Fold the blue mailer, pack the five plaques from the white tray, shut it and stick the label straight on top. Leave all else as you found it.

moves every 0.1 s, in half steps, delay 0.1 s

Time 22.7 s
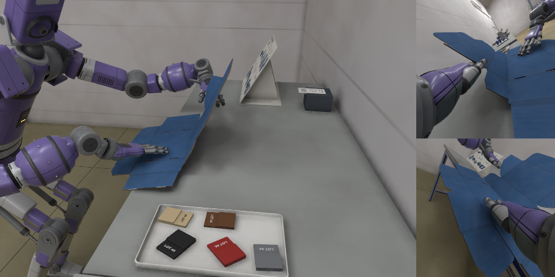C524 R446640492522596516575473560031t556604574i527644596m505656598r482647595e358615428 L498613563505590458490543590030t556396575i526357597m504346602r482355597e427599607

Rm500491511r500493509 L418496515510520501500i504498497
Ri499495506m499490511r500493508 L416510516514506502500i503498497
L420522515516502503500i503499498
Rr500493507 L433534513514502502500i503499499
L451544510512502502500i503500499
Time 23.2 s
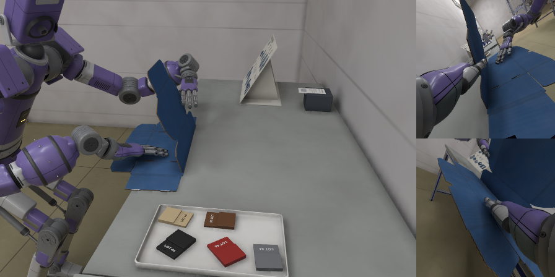C524 R446639492522596516575473561030t556604574i527643598m505654601r482644599e359614428 L478617567503595468494532595032t556396575i527353591m504346602r482355597e415611618

Rm499490510r500494506 L467548506510502503500i503501501
Ri499496504r500495505 L478552504508502502500i503503504
Rr500495504 L484544504506502500500t499499499i502504506
Ri498497504r500496504 L494524500i501505508
L502502499t498499499i501508511
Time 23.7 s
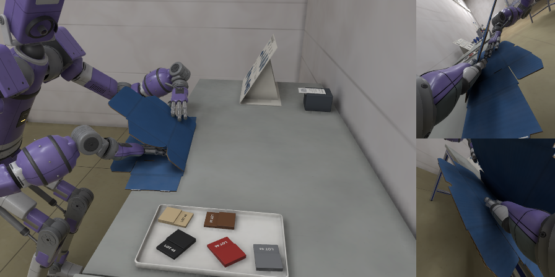C524 R446639492522596516575473561030t556604574i527643598m505654601r482644598e359614428 L472627569502596473494528596034t556396574i528348585m504346602r482355597e408617621

R497518495494502513500i499497504m499490510 L509480497t499500500m500500499
Ri499497504r500496504 L521458500499502502500t499500500i502508511m500501500
Ri499496504 L536440507492500500500i502508511
Ri499497503 L552440516488498498500t499499500i501508510
Rm499489510 L567454527492492498500t498499500m500499500
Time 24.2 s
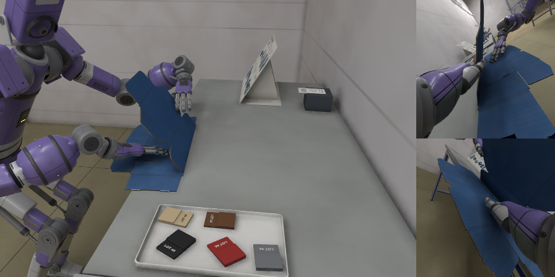C524 R446639492521596516575474561029t556604574i526642598m505654602r482644599e359614428 L479615570502594467493533594028t555396574i528358599m504347602r482355597e415610619

Ri499498502 L572472539498484499500t499500500i500505505
Ri499498501r501497503 L568486550500478500500t501500500i500504503
Rm499489511 L557494566501474498500i500502501
Ri500498500m499490510r501498503 L539498579501476498500i499498497
Rm498490511 L505494573504486499500i499493493
